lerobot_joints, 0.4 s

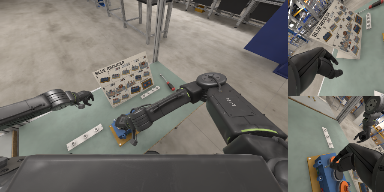R joints 74 14 -107 128 36 -59 53, 265 107 1035, 0 -1 -100, 27 96 -1, 0, tips 15 30 105, 13 47 106, 6 37 53, -9 36 47, -18 35 43. L joints 32 86 -58 127 42 -43 49, 421 324 1042, 0 0 -100, -99 17 0, 10, tips 13 -24 105, 13 -56 106, 5 -37 62, -9 -34 55, -18 -33 50. Torso joints 892. Base. Head 0 56. Camera 124 3 1550, 56 0 -83, 0 -100 0
{"right_j1.pos": 73.7, "right_j2.pos": 13.9, "right_j3.pos": -107.5, "right_j4.pos": 127.7, "right_j5.pos": 35.6, "right_j6.pos": -58.9, "right_j7.pos": 53.2, "right_grip.pos": 0, "right_thumb_x.pos": 14.6, "right_thumb_y.pos": 30.3, "right_thumb_z.pos": 105.2, "right_index_x.pos": 13.4, "right_index_y.pos": 47.2, "right_index_z.pos": 106.4, "right_middle_x.pos": 5.7, "right_middle_y.pos": 37.4, "right_middle_z.pos": 52.9, "right_ring_x.pos": -8.9, "right_ring_y.pos": 35.7, "right_ring_z.pos": 47.1, "right_little_x.pos": -18.5, "right_little_y.pos": 34.9, "right_little_z.pos": 42.7, "left_j1.pos": 31.9, "left_j2.pos": 86.5, "left_j3.pos": -58.2, "left_j4.pos": 126.8, "left_j5.pos": 42.2, "left_j6.pos": -42.7, "left_j7.pos": 49.3, "left_grip.pos": 12, "left_thumb_x.pos": 13.0, "left_thumb_y.pos": -23.7, "left_thumb_z.pos": 105.0, "left_index_x.pos": 12.7, "left_index_y.pos": -55.7, "left_index_z.pos": 105.7, "left_middle_x.pos": 5.4, "left_middle_y.pos": -36.7, "left_middle_z.pos": 62.3, "left_ring_x.pos": -8.5, "left_ring_y.pos": -33.9, "left_ring_z.pos": 55.3, "left_little_x.pos": -18.1, "left_little_y.pos": -33.2, "left_little_z.pos": 49.7, "t1.pos": 891.9, "forward.pos": 0.0, "left.pos": 0.0, "turn_left.pos": 0.0, "pan.pos": 0.0, "tilt.pos": 55.9}

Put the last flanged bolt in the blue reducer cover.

{"right_j1.pos": 73.3, "right_j2.pos": 9.6, "right_j3.pos": -110.2, "right_j4.pos": 123.9, "right_j5.pos": 35.9, "right_j6.pos": -54.0, "right_j7.pos": 49.3, "right_grip.pos": 0, "right_thumb_x.pos": 15.1, "right_thumb_y.pos": 47.8, "right_thumb_z.pos": 98.9, "right_index_x.pos": 16.4, "right_index_y.pos": 29.3, "right_index_z.pos": 99.3, "right_middle_x.pos": 5.7, "right_middle_y.pos": 37.4, "right_middle_z.pos": 52.9, "right_ring_x.pos": -9.1, "right_ring_y.pos": 35.9, "right_ring_z.pos": 46.9, "right_little_x.pos": -17.9, "right_little_y.pos": 35.0, "right_little_z.pos": 43.5, "left_j1.pos": 31.9, "left_j2.pos": 86.4, "left_j3.pos": -58.2, "left_j4.pos": 126.9, "left_j5.pos": 42.1, "left_j6.pos": -42.8, "left_j7.pos": 49.4, "left_grip.pos": 12, "left_thumb_x.pos": 12.8, "left_thumb_y.pos": -23.2, "left_thumb_z.pos": 105.0, "left_index_x.pos": 12.6, "left_index_y.pos": -55.4, "left_index_z.pos": 105.7, "left_middle_x.pos": 5.3, "left_middle_y.pos": -36.0, "left_middle_z.pos": 61.7, "left_ring_x.pos": -8.6, "left_ring_y.pos": -33.9, "left_ring_z.pos": 55.0, "left_little_x.pos": -18.1, "left_little_y.pos": -33.3, "left_little_z.pos": 49.7, "t1.pos": 892.1, "forward.pos": 0.0, "left.pos": -0.1, "turn_left.pos": 0.0, "pan.pos": -0.1, "tilt.pos": 55.9}
